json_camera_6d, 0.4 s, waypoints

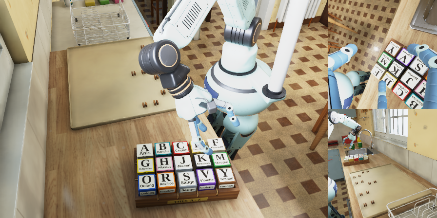R 134 63 711, 58 71 40, -82 50 29, 101, tips 0 -59 147, 51 29 147, -50 29 147. Base. Camera 764, 0 -73 -68
{"arm": {"position": [0.134, 0.063, 0.711], "rotation": [-0.002, 0.491, -0.871, -0.816, 0.503, 0.285], "gripper": 0.101, "thumb": [0.000, -0.059, 0.147], "index": [0.051, 0.029, 0.147], "middle": [-0.050, 0.029, 0.147]}, "base": [0.000, 0.000, 0.000]}

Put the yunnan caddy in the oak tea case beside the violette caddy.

{"arm": {"position": [0.063, 0.032, 0.730], "rotation": [-0.036, 0.255, -0.966, -0.957, 0.271, 0.107], "gripper": 0.142, "thumb": [0.000, -0.080, 0.147], "index": [0.071, 0.041, 0.146], "middle": [-0.071, 0.041, 0.146]}, "base": [0.000, 0.000, 0.000]}
